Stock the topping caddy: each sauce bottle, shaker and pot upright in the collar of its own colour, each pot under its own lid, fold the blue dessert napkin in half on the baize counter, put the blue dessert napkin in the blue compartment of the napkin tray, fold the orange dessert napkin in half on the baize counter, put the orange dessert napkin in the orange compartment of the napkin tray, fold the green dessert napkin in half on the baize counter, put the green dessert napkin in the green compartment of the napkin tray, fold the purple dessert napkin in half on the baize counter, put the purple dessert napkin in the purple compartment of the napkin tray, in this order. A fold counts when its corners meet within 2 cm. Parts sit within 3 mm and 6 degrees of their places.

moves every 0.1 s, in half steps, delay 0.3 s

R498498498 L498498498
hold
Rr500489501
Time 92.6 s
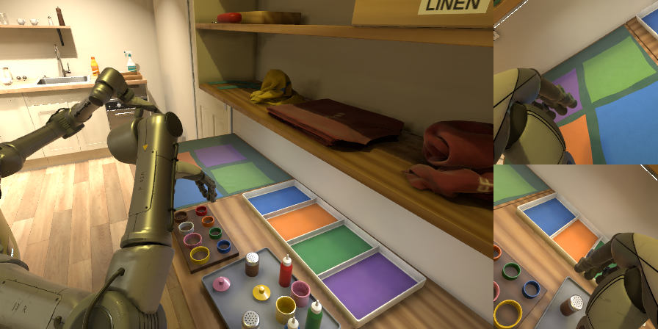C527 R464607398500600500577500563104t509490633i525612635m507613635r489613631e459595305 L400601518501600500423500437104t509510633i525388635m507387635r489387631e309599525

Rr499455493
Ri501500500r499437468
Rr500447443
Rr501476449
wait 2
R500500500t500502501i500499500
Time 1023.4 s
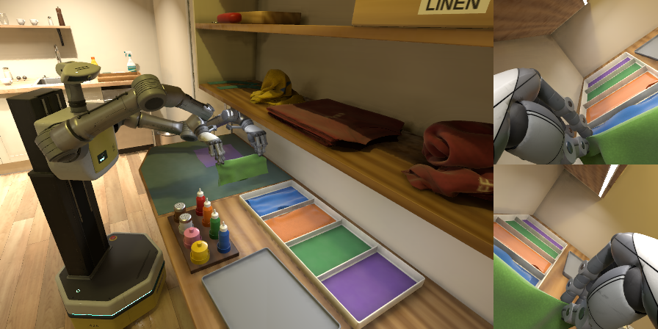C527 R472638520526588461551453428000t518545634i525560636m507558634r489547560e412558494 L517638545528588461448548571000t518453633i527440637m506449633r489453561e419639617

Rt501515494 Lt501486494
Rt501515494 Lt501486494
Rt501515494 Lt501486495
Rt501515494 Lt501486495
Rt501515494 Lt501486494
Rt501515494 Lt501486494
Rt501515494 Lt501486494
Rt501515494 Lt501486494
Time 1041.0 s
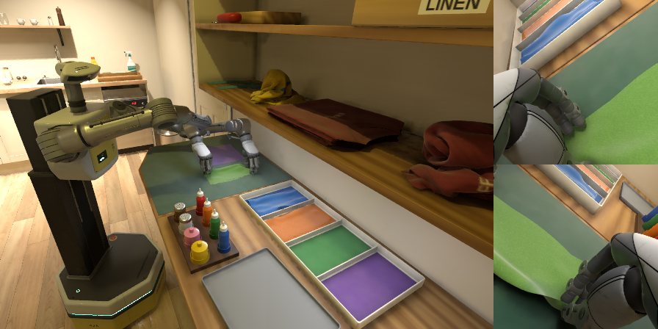C527 R451670556503600495557494418000t518545634i525560636m507558635r489547560e418581506 L506673571500600499448501585039t514477634i525422636m507422635r489457572e415639626

Rt501515494 L496506500m500498500
Rt501515494 L496506500500500500500i500499500
Rt501515494
Rt501515494 Lt500501501
Rt501515494
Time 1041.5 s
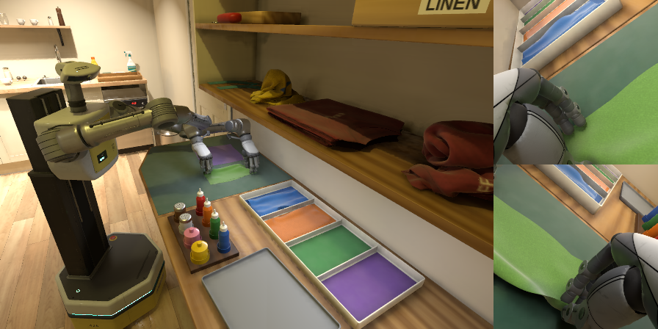C527 R451670556503600495557494418000t518545634i525560636m507558635r489547560e418581506 L506673571501600497448503585040t514476634i526421635m507420635r489457572e415640626

Rt501515494
Rt501515494 Lm500501500
Rt501515494 Lt500502500i500501500
Rt501515494
Rt501515494
Rt501515494 Lt500498500i500503500m500503500
Rt501515494 Lt501494500i500507500m500506500
Rt501515494 Lt502490500i500510500m500509500
Rt501515494 L498504498t502489500i500511500m500511500
Rt501515494 Lt501489498i499506499m500505499r500500499
Rt501515494 Lt502477493i498513496m499511496r500500497
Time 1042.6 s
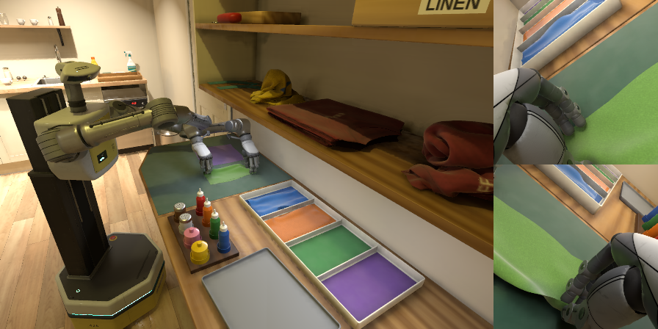C527 R451670556503600495557494418000t518545634i525560636m507558635r489547560e418581506 L506673571501600497448503585034t514475634i526424636m507425635r489457572e415640626

Rt501515494 L496506500t504467486i497519493m499516492
Rt501515494 Lt503473488m499514494r500500497
Rt501515494 Lt501483492i498511496r500500497
Rt501515494 Lt500485494i498510497m500507498r500500497
Rt501515494 L496504498t500489496i499509498m500505499r500500497
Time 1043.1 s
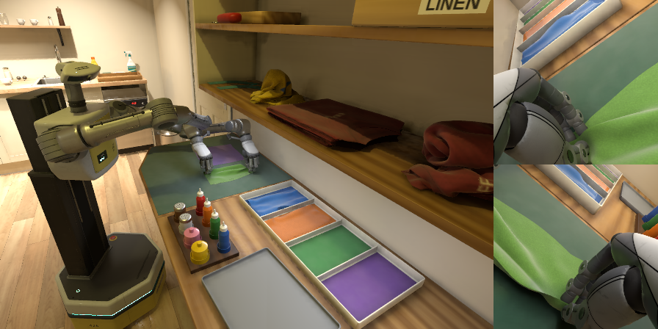C527 R451670556503600495557494418000t518545634i525560636m507558635r489547560e418580506 L506673571501600497448503585000t518453630i525438633m506440632r489457569e415640626

Rt501515494 Lt500492497i499508498m500504499r500499497
Rt501515494 Lt499497500i500506499m500502500r500499497
Rt501515494 Lt499500501i500504500m500501501r500499497
Rt501515494 Lt499502501i500502500r500499497
Rt501515494 Lt499502501i500502500
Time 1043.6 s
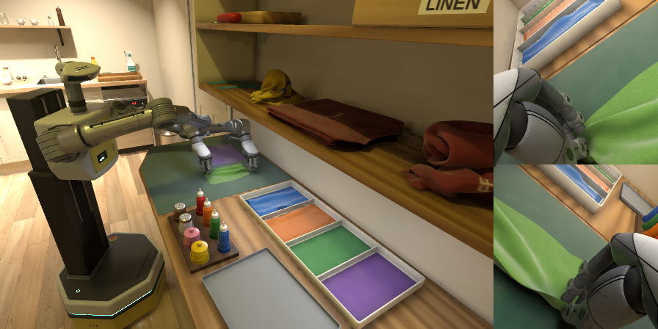C527 R451670556503600495557494418000t518545634i525560636m507558635r489547560e418580506 L506673571501600497448503585000t518453631i525438634m507440633r489456564e415640626

Rt501515494 Lt499503501i500501500m500500501r500499501
Rt501515494 Lt499503501r500500503
Rt501515494 Lt499503501m500499500r500501504
Rt501515494 Lm500498500r500501504
Rt501515494 Lt499502501i500500501r500501503
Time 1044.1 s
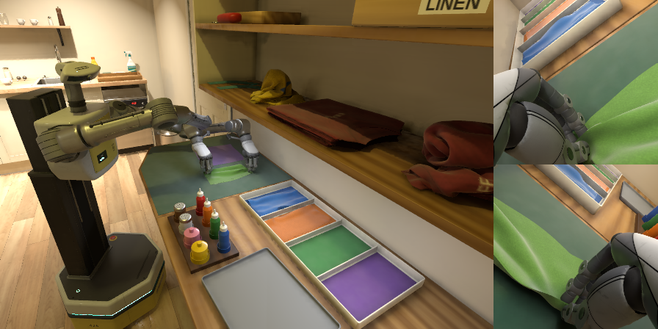C527 R451670556503600495557494418000t518545634i525560636m507558635r489547560e418581506 L506673571501600497447503585000t517457633i525440635m507441634r489454562e415640626

Rt501515494 Lr500501503
Rt501515494 Lm500499501
Rt501515494 Lr500500502
Rt501515494
Rt501515494 Lt500497499i500501499m500502499r500500501
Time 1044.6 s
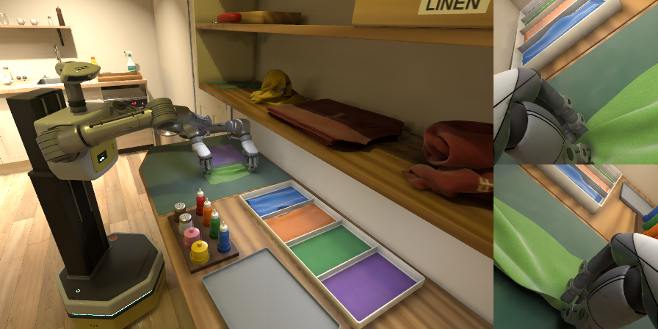C527 R451670556503600495557494418000t518545634i525560636m507558635r489547560e418581506 L506673571501600496448504585004t517460634i525440635m507439635r489456568e415640626

Rt501515494 L498506500t501491497i500504498m500505498r500500499
Rt501515494 Lt501486495i499507497m499507497r500500497
Rt501515494 L496502500t501486495m499507497
Rt501515494 Lt501487496i498507498r500500497
Rt501515494 L496500500t501488496r500499497
Rt501515494 L498500500t501488495
Rt501515494 Lt501487495i499508497r500499497
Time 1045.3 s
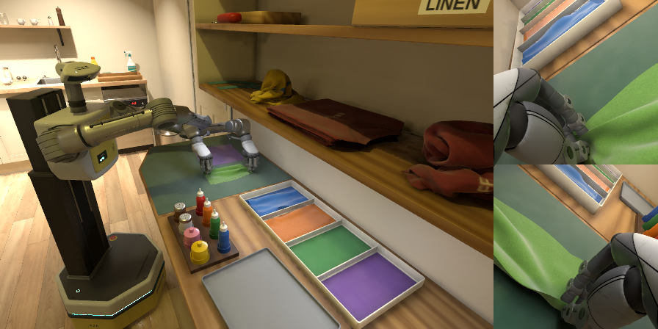C527 R451670556503600495557494418000t518545634i525560636m507558635r489547560e418581506 L506673571501600497448503585000t518456633i525441635m506443634r489456566e415640626

Rt501515494 Lt501487495r500499497
Rt501515494 Lt501487495
Rt501515494 Lt501487495r500499498
Rt501515494 Lt501487495
Rt501515494 Lt501487495
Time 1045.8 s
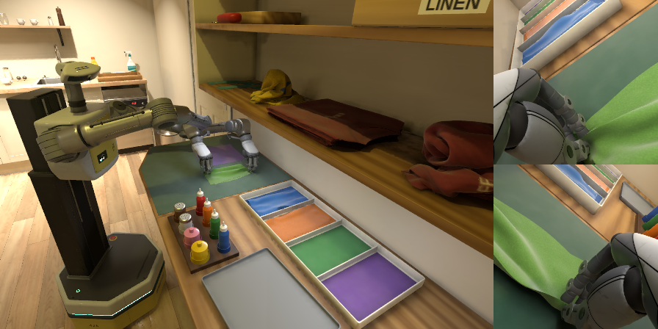C527 R451670556503600495557494418000t518545634i525560636m507558635r489547560e418580506 L506673571501600497448503585000t518456633i526441635m506443634r489454561e415640626

Rt501515494 Lt501487495
Rt501515494 L496498498t501487495
Rt501515494 L496492500t501487495
Rt501515494 L496486500t501487495
Rt501515494 L496476500t501487495
Rt501515494 L494472500t501487495m500505498
Rt501515494 L492470505t501487495
Rt501515494 L492472505t501487495
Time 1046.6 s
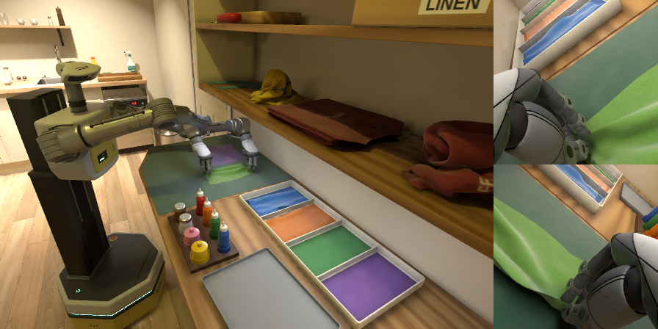C527 R451670556503600495557494418000t518545634i525560636m507558635r489547560e418580506 L505671571501600497448503585000t518456633i526441635m506443634r489454560e415639627

Rt501515494 L492474505t501487495
Rt501515494 L492482503t501487495
Rt501515494 Lt501487495
Rt501515494 L498496498t501487495
Rt501515494 Lt501487495
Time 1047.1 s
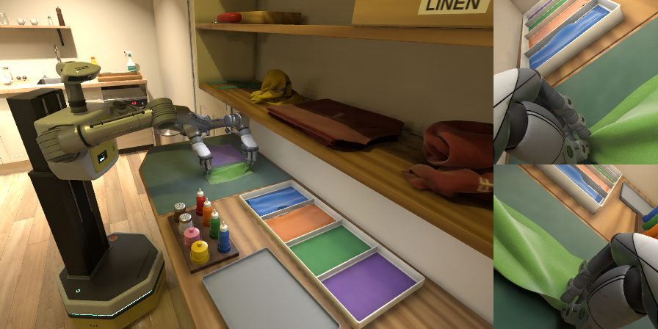C527 R451670556503600495557494418000t518545634i525560636m507558635r489547560e418580506 L504665573501600497448503585000t518456633i526441635m506443634r489454560e415637629

Rt501515494 Lt501487495
Rt501515494 Lt501487495
Rt501515494 Lt501487495
Rt501515494 L496496500t501487495
Rt501515494 L496492502t501487495
Rt501515494 L494488502t501487495
Rt501515494 L492482505t501487495
Rt501515494 L488480507t501487495
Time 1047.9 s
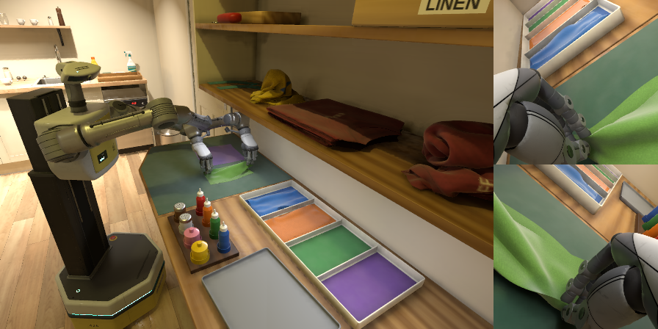C527 R451670556503600495557494418000t518545634i525560636m507558635r489547560e418580506 L504664573501600497448503585000t518456633i526441635m506443634r489454560e415637629

Rt501515494 L487476509t501487495
Rt501515494 L487478509t501487495
Rt501515494 L487478511t501487495
Rt501515494 L487480513t501487495
Rt501515494 L485480515t501487495
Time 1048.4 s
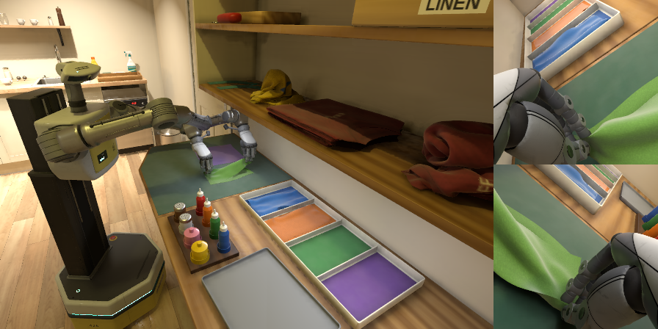C527 R451670556503600495557494418000t518545634i525560636m507558635r489547560e418580506 L502660575501600497448503585000t518456633i526441635m506443634r489454560e414635632

Rt501515494 L485484515t501487495
Rt501515494 L487486515t501487495
Rt501515494 L491488511t501487495
Rt501515494 L492490505t501487495
Rt501515494 L494492502t501487495
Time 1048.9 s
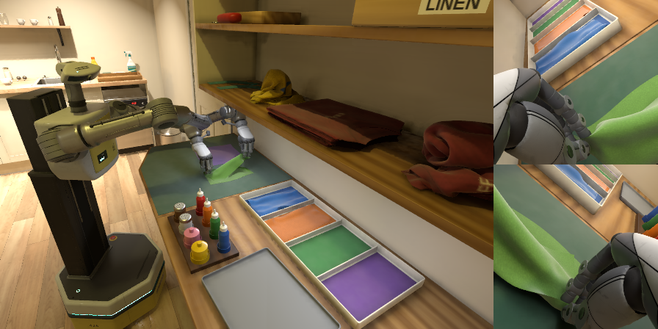C527 R451670556503600495557494418000t518545634i525560636m507558635r489547560e418580506 L499655579501600497448503585000t518456633i526441635m506443634r489454560e412634637

Rt501515494 Lt501487495
Rt501515494 Lt501487495
Rt501515494 Lt501487495
Rt501515494 Lt501487495
Rt501515494 Lt501487495
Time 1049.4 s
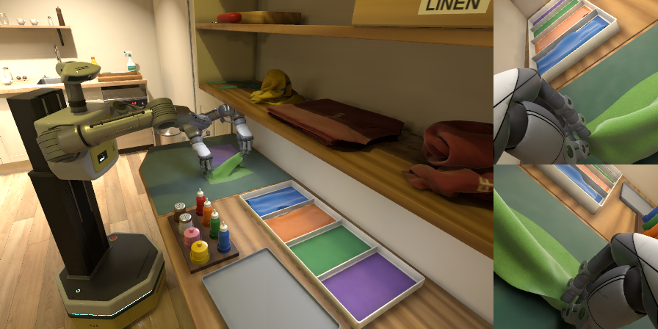C527 R451670556503600495557494418000t518545634i525560636m507558635r489547560e418580506 L498654581501600497448503585000t518456633i526441635m506443634r489454560e411634638

Rt501515494 Lt501487495
Rt501515494 Lt501487495
Rt501515494 Lt501487495
Rt501515494 Lt501487495
Rt501515494 Lt501487495
Rt501515494 L494494502498500498500t501487495
Rt501515494 L492490506t501487495
Rt501515494 L489488511496498496500t501487495
Rt501515494 L487486513494496496500t501487495
Rt501515494 L487484515494496496500t501487495
Rt501515494 L487482515494498496500t501487495
Rt501515494 L485486515496498496500t501487495
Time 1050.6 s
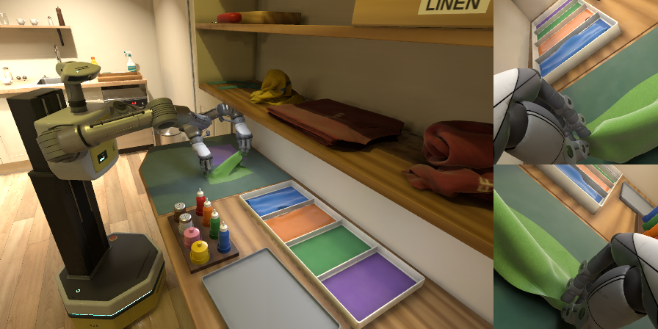C527 R451670556503600495557494418000t518545634i525560636m507558635r489547560e418580506 L496652583503600494446507584000t518456633i526441635m506443634r489454560e409635641

Rt501515494 L483490517496498496500t501487495i498508497
Rt501515494 L483492519496498496500t501487495
Rt501515494 L483494519496498498500t501487495m500505498
Rt501515494 L485494517t501488495
Rt501515494 L487496515498500500500t501488495
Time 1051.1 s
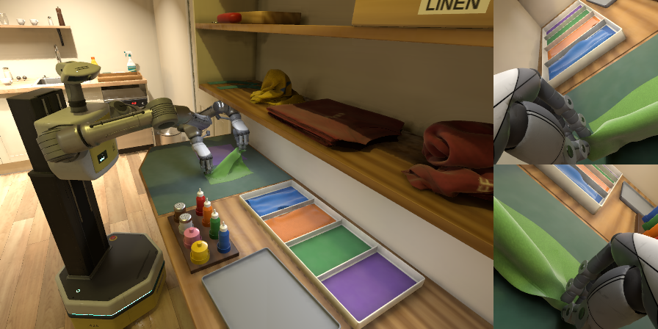C527 R451670556503600495557494418000t518545634i525560636m507558635r489547560e418580506 L493649587507599490445512583000t518455633i526441635m506443634r489454560e404637647

Rt501515494 L491498511t501487495
Rt501515494 L492498506t501487495
Rt501515494 L496496500500498498500t501487495
Rt501515494 Lt501487495
Rt501515494 L498498498500500500500t501488495
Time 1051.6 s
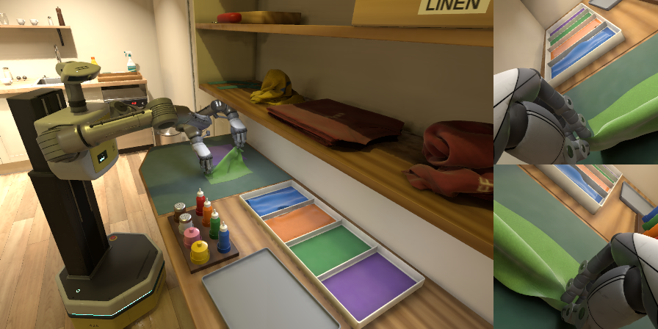C527 R451670556503600495557494418000t518545634i525560636m507558635r489547560e418580506 L490649591507599488445514582000t518455633i526441635m507443634r489454560e401638650

Rt501515494 Lt501488495
Rt501515494 Lt501487495
Rt501515494 Lt501487495
Rt501515494 Lt501487495
Rt501515494 Lt501487495
Rt501515494 Lt501487495
Rt501515494 L500498496t501487495
Rt501515494 L503498490t501487495
Rt501515494 L507500484502500502500t501487495
Rt501515494 L511500477502502502500t501487495
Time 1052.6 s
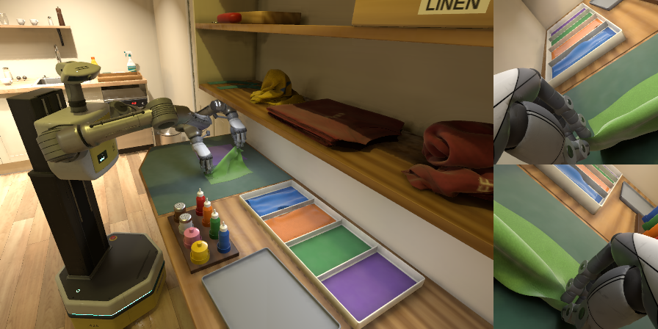C527 R451670556503600495557494418000t518545634i525560636m507558635r489547560e418580506 L490649591508599488444514582000t518455633i526441635m507443634r489454560e401638650

Rt501515494 L514502471502502502500t501487495
Rt501515494 L518506469504502502500t501487495
Rt501515494 L518506467t501487495
Rt501515494 L518508467504500502500t501487495
Rt501515494 L516510467504502502500t501487495
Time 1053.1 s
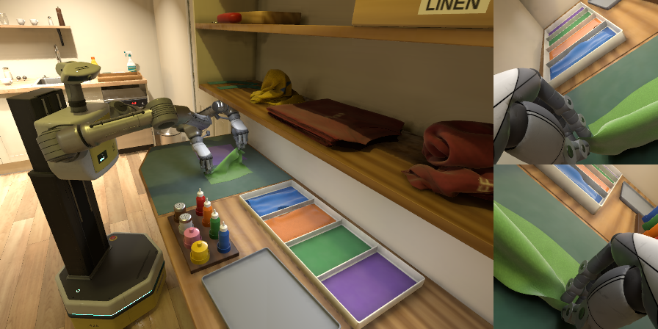C527 R451670556503600495557494418000t518545634i525560636m507558635r489547560e418580506 L493650586506599489445512582000t518455633i526441635m507443634r489454560e406637645

Rt501515494 L516514469504502502500t501487495
Rt501515494 L516516469504502502500t501487495
Rt501515494 L516516471t501487495
Rt501515494 L516518471504500502500t501487495
Rt501515494 L514518473504502502500t501487495
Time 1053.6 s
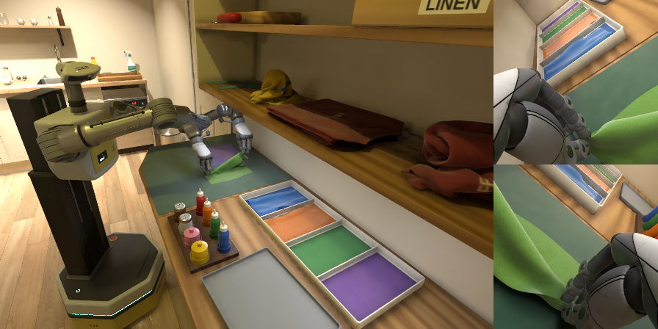C527 R451670556503600495557494418000t518545634i525560636m507558635r489547560e418580506 L498654578503600492446508584000t518455633i526441635m507443634r489454560e411636637

Rt501515494 L514520471504502500500t501487495
Rt501515494 L512522473504502500500t501487495
Rt501515494 L512520475t501487495
Rt501515494 L509518479504500500500t501487495
Rt501515494 L507514482t501487495
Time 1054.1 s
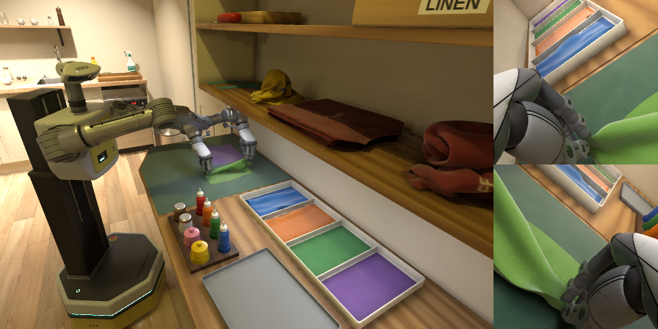C527 R451670556503600495557494418000t518545634i525560636m507558635r489547560e418580506 L503659571501600496447504585000t518455633i526441635m507443634r489454560e415636629

Rt501515494 L505508488502502500500t501487495
Rt501515494 L501504492t501487495
Rt501515494 L500502496500500500500t501487495
Rt501515494 Lt501487495
Rt501515494 Lt501487495
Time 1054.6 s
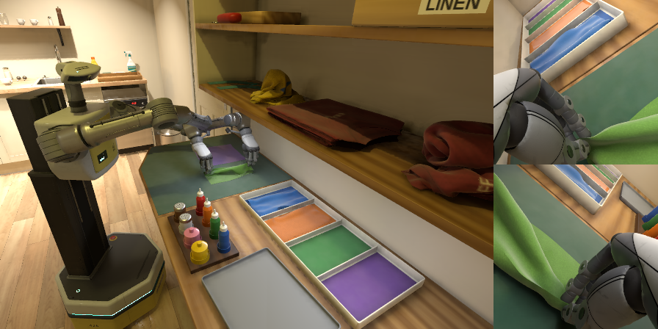C527 R451670556503600495557494418000t518545634i525560636m507558635r489547560e418580506 L506663567501600498448502585000t518455633i526441635m507443634r489454560e417635625

Rt501515494 Lt501487495
Rt501515494 Lt501487495
Rt501515494 Lt501487495
Rt501515494 Lt501487495
Rt501515494 Lt501487495
Rt501515494 Lt501487495
Rt501515494 Lt501487495
Rt501515494 Lt501487495
Rt501515494 Lt501487495
Rt501515494 Lt501487495
Rt501515494 Lt501487495
Rt501515494 Lt501487495
Rt501515494 Lt501487495
Rt501515494 Lt501487495
Rt501515494 Lt501487495
Rt501515494 Lt501487495
Rt501515494 Lt501487495
Rt501515494 Lt501487495
Rt501515494 Lt501487495
Rt501515494 Lt501487495
Rt501515494 Lt501487495
Rt501515494 Lt501487495
Rt501515494 Lt501487495
Rt501515494 Lt501487495
Rt501515494 Lt501487495
Rt501515494 Lt501487495
Rt501515494 Lt501487495
Rt501515494 Lt501487495
Rt501515494 Lt501487495
Rt501515494 Lt501487495
Rt501515494 Lt501487495
Rt501515494 Lt501487495
Rt501515494 Lt501487495
Rt501515494 Lt501487495
Rt501515494 Lt501487495
Rt501515494 Lt501487495
Rt501515494 Lt501487495
Rt501515494 Lt501487495
Rt501515494 Lt501487495
Rt501515494 Lt501487495
Rt501515494 Lt501487495
Rt501515494 Lt501487495
Rt501515494 Lt501487495
Rt501515494 Lt501487495
Rt501515494 Lt501487495
Rt501515494 Lt501487495
Rt501515494 Lt501487495
Rt501515494 Lt501487495
Rt501515494 Lt501487495
Rt501515494 Lt501487495
Rt501515494 Lt501487495
Rt501515494 Lt501487495
Rt501515494 Lt501487495
Rt501515494 Lt501487495
Rt501515494 Lt501487495
Rt501515494 Lt501487495
Rt501515494 Lt501487495
Rt501515494 Lt501487495
Rt501515494 Lt501487495
Rt501515494 Lt501487495
Rt501515494 Lt501487495
Rt501515494 Lt501487495
Rt501515494 Lt501487495
Rt501515494 Lt501487495
Rt501515494 Lt501487495
Rt501515494 Lt501487495
Rt501515494 Lt501487495
Rt501515494 Lt501487495
Rt501515494 Lt501487495
Rt501515494 Lt501487495
Rt501515494 Lt501487495
Rt501515494 Lt501487495
Rt500508496i499496498m500498498r500499502 Lt501487495
R498500500t498493499i500506499m500509500r500497506 Lt501487495
Rt497483501i500515500m500516501r500498507 Lt501487495
R496498500t497480501i500516500m500517501r500499506 Lt501487495
R496492500t498486501m500510501r500499506 Lt501487495
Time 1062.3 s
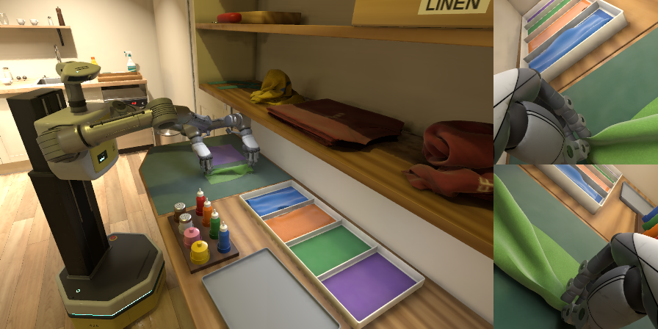C527 R451670556503600495557494418000t518544633i525560635m507560634r489545562e418581507 L506664567501600498448502585000t518455633i526441635m507443634r489454560e417636624

R496486500i500504500 Lt501487495
R498478498t500499500r500500503 Lt501487495
R500472496 Lt501487495
R505464488i500499500 Lt501487495
R509460479 Lt501487495
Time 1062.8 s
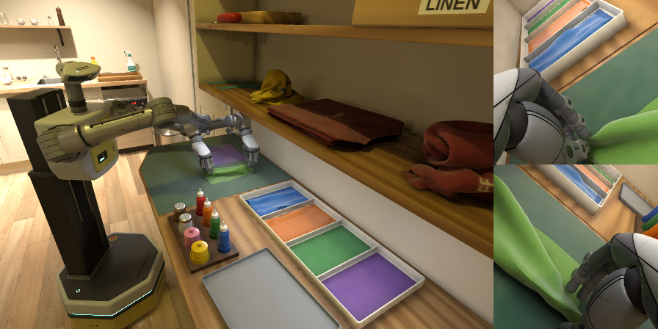C527 R451668557503600495557494418034t514525634i525576635m507576635r489543571e417579506 L506664567501600498448502585000t518455633i526441635m507443634r489454560e417636624

R510462475 Lt501487495
R508470475 Lt501487495
R505482484 Lt501487495
Lt501487495
Lt501487495
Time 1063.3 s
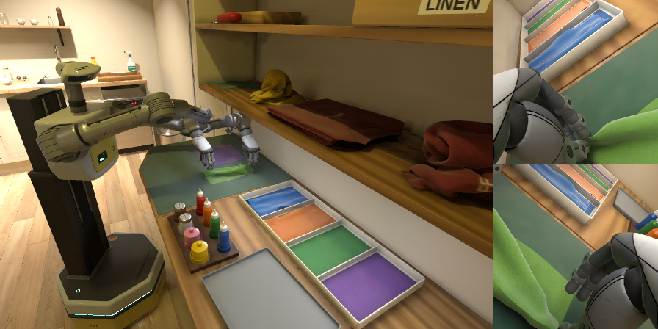C527 R453659552503600495557494418034t514526634i525575635m507576635r489544572e417573501 L506664567501600498448502585000t518455633i526441635m507443634r489454560e417636624

Lt501487495
Ri500501500 Lt501487495
Rt501508500i501511501m500504501 Lt501487495
Rt505528498i503535498m500523504r500499516 Lt501487495
Rt510553487i503556487m499558497r497520547 Lt501487495
Rt514568468i502562472m498573482r493574554 Lt501487495
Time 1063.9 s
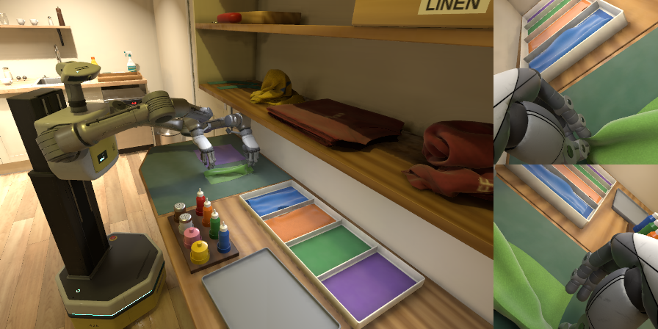C527 R454659552503600495557494418034t515526634i525576635m507576635r489544572e417573501 L506664567501600498448502585000t518455633i526441635m507443634r489454560e417636624

Rt511552469i500540477m498556477r492605521 Lt501487495
Rt506528479m498527482r495585490 Lt501487495
Ri500506494m499508493r499539481 Lt501487495
Rt500500499i497494506m499496504r500509494 Lt501487495
Rt498488501i491463524m499458519r501479512 Lt501487495
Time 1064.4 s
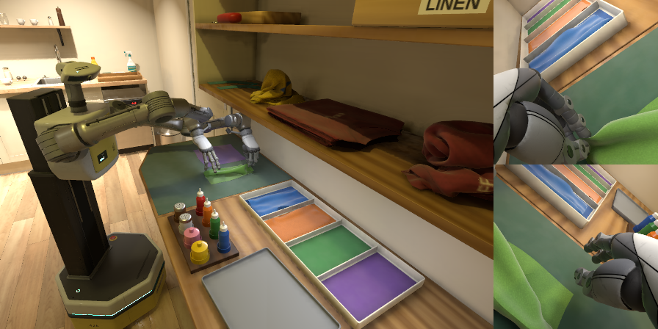C527 R454659552503600495557494418036t529599606i528649611m505655620r482629625e417573501 L506664567501600498448502585000t518455633i526441635m507443634r489454560e417636624

Rt495469496i489427529m500408504r504429514 Lt501487495
Rt494453487i494417517m502401464r507400478 Lt501487495
Rt495458485i499441502m503436445r506422450 Lt501487495
Rt497476484i502469497r504466452 Lt501487495
Rt500493493 Lt501487495
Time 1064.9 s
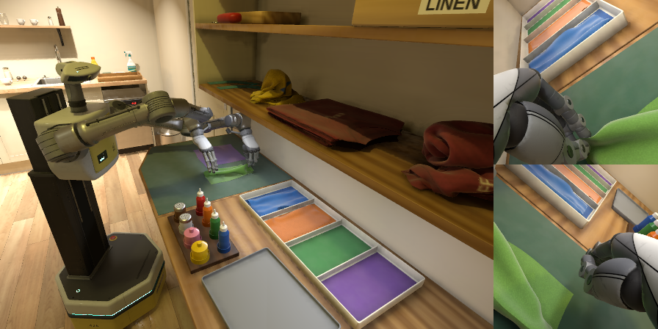C527 R454659552503600495557494418000t527583604i517601637m504587632r484599629e417573501 L506664567501600498448502585000t518455633i526441635m507443634r489454560e417636624

Rt500496498i500497499r501499493 Lt501487495
R500498496t500497499i500495499m500500499r500500494 Lt501487495
R506502496i500495499r500501495 Lt501487495
R514504495498500498500i501495499 Lt501487495
R522508495i500498499 Lt501487495
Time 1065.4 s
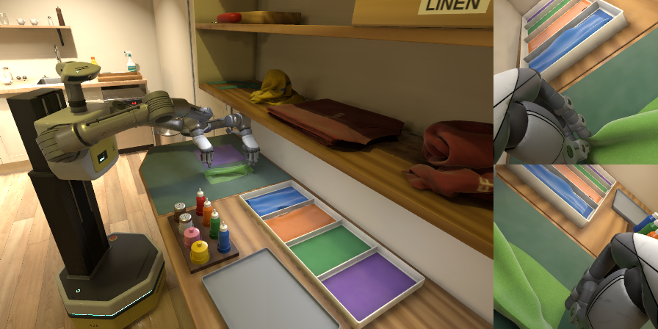C527 R454659552503600495557494418000t523550588i518556636m507547581r490542575e417573501 L506664567501600498448502585000t518455633i526441635m507443634r489454560e417636624

R528510494496500496500 Lt501487495
R528510494496500496500 Lt501487495
R516506495 Lt501487495
Lt501487495
Lt501487495
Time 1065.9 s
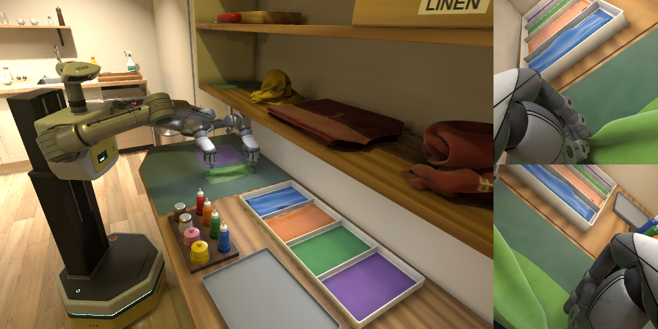C527 R459661551504600492557492418000t522547587i519551634m507547580r489544571e418576503 L506664567501600498448502585000t518455633i526441635m507443634r489454560e417636624

Lt501487495
Lt501487495
Lt501487495
Lt501487495
R498500498 Lt501487495
R498502500 Lt501487495
Lt501487495
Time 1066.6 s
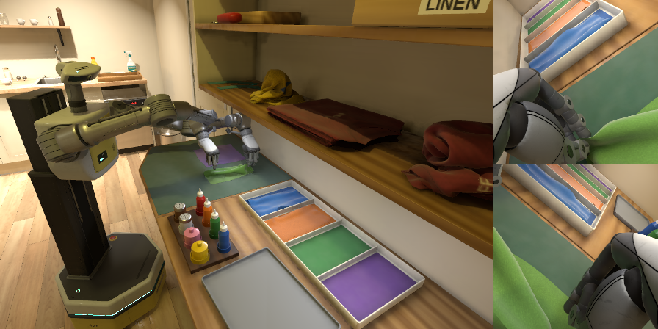C527 R461661551505600492557491418000t522547587i519552634m507547580r489544571e418576502 L506664567501600498448502585000t518455633i526441635m507443634r489454560e417636624

R498500498 Lt501487495
R496500498 Lt501487495
R496502498 Lt501487495
Lt501487495
R498502498 Lt501487495
